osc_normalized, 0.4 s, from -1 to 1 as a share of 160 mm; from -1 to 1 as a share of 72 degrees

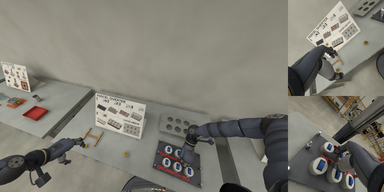R 258 -271 60, -5 8 -100, -92 38 7, 14, tips 15 32 124, 24 61 125, 6 62 126, -10 40 65, -21 39 58. L 279 339 245, 0 0 -100, -90 44 0, 63, tips 15 -8 124, 24 -86 125, 6 -85 125, -10 -40 66, -22 -39 59. Base. Camera 131 -3 798, 70 -3 -71, -4 -100 0

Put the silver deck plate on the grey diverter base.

[0.000, 0.001, 0.349, 0.000, 0.000, 0.000, 0.69, 0.000, 0.000, 0.000, 0.000, 0.000, 0.000, 0.000, 0.000, 0.000, 0.000, 0.000, 0.000, 0.000, 0.000, 0.000, 0.000, 0.000, 0.000, 0.000, 0.000, 0.000, -0.32, 0.000, 0.000, 0.000, 0.000, 0.000, 0.000, 0.000, 0.000, 0.000, 0.000, 0.000, 0.000, 0.000, 0.000, 0.000, 0.000, 0.000, 0.000]
